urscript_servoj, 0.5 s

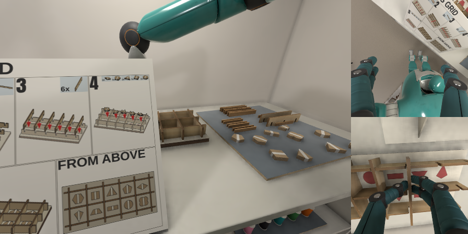R joints 92 66 -91 96 92 -65 -7, 513 -245 75, 7 4 -100, 55 83 7, 0, tips 0 -9 144, 12 8 145, -12 8 146. L joints 119 65 -52 107 -54 116 -8, 338 154 454, 0 0 -100, 0 -100 0, 126, tips 0 75 145, 12 -74 147, -12 -74 147. Torso joints 464. Base. Head -46 25. Camera 171 -66 264, 63 -65 -42, -72 -70 0
servoj([1.6137, 1.1473, -1.5936, 1.6755, 1.6048, -1.1271, -0.1174]) # right
rq_move(255) # right
set_thumb([0.000, -0.009, 0.144]) # right
set_index([0.012, 0.008, 0.145]) # right
set_middle([-0.012, 0.008, 0.146]) # right
servoj([2.0795, 1.1351, -0.9029, 1.8701, -0.9362, 2.0162, -0.1395]) # left
rq_move(0) # left
set_thumb([0.000, 0.075, 0.145]) # left
set_index([0.012, -0.074, 0.147]) # left
set_middle([-0.012, -0.074, 0.147]) # left
set_torso([0.464])
set_base([0.000, 0.000, 0.0000])
set_head([-0.7985, 0.4376])

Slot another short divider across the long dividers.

servoj([1.6042, 1.1424, -1.5959, 1.6736, 1.5965, -1.1182, -0.1142]) # right
set_thumb([0.000, 0.012, 0.132]) # right
set_index([0.012, -0.009, 0.137]) # right
set_middle([-0.012, -0.010, 0.138]) # right
servoj([2.0796, 1.1345, -0.9032, 1.8688, -0.9368, 2.0166, -0.1403]) # left
set_head([-0.7974, 0.4371])
